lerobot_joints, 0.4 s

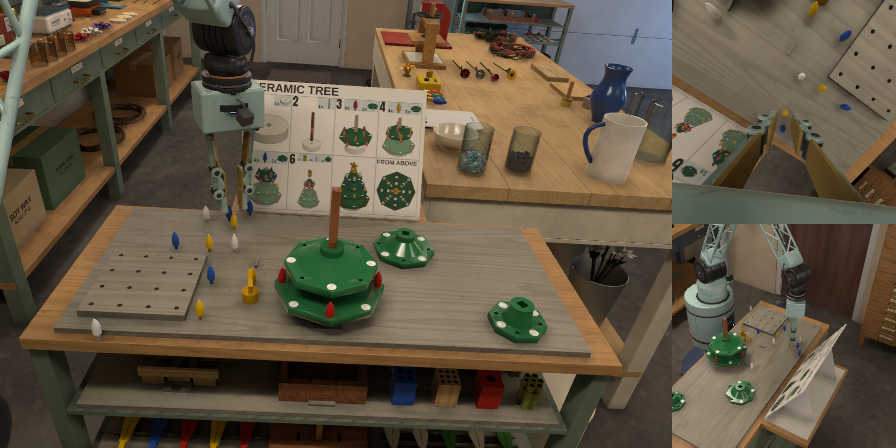R joints 18 24 112 0 44 136, 661 -209 83, 0 0 -100, -44 90 0, 28. Torso joints 5. Camera -282 -390 613, 85 -3 -52, 0 -100 6
{"j1.pos": 18.3, "j2.pos": 24.1, "j3.pos": 111.9, "j4.pos": -0.2, "j5.pos": 44.1, "j6.pos": 135.8, "grip.pos": 16, "t1.pos": 5.0}

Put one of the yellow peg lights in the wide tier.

{"j1.pos": 18.1, "j2.pos": 25.9, "j3.pos": 113.5, "j4.pos": -0.1, "j5.pos": 40.8, "j6.pos": 135.9, "grip.pos": 5, "t1.pos": 4.9}
